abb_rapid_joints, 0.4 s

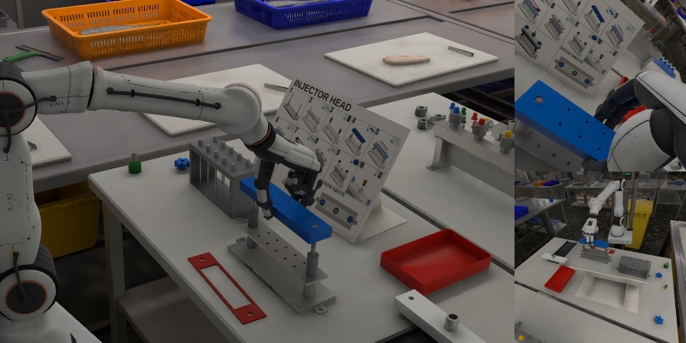R joints 22 -5 110 -1 45 -30, 577 -164 1023, 0 -2 -100, 98 -18 1, 50, tips 21 29 176, 33 100 177, 8 100 177, -15 60 80, -31 60 72. Torso joints 402. Base. Camera -425 -1088 1811, 63 63 -46, 72 -69 4
MoveAbsJ [22.4,-5.5,109.9,-1.5,45.5,-29.9], vmax, fine, tool0;
g_MoveTo 49.8;
Set_thumb [21.1,29.0,176.4];
Set_index [33.1,100.0,177.4];
Set_middle [8.4,100.2,176.9];
Set_ring [-14.6,60.1,79.7];
Set_little [-31.0,59.8,72.3];
Set_torso [401.8];
Set_base [0.0,0.0,0.0];

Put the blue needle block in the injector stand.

MoveAbsJ [22.4,-4.4,113.3,0.7,41.1,-30.0], vmax, fine, tool0;
g_MoveTo 8.3;
Set_thumb [23.2,61.2,169.5];
Set_index [32.2,82.0,174.7];
Set_middle [8.2,84.4,173.5];
Set_ring [-15.0,60.5,79.2];
Set_little [-30.2,59.2,72.6];
Set_base [0.0,-0.2,0.0];
